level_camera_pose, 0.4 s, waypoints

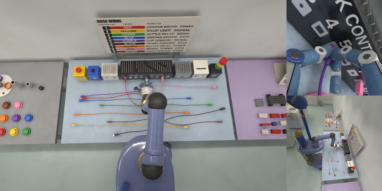R 19 1209 443, 0 34 94, 88 -44 16, 2, tips 0 -11 145, 2 1 140, -10 9 145. Base. Camera 1264, 0 97 26, 100 0 0
R505802361500534594588456516002t500500500i500500500m500500500 B500500500

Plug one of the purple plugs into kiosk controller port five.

R505803361500534594588456516025t500491502i517510507m491501502 B501500500
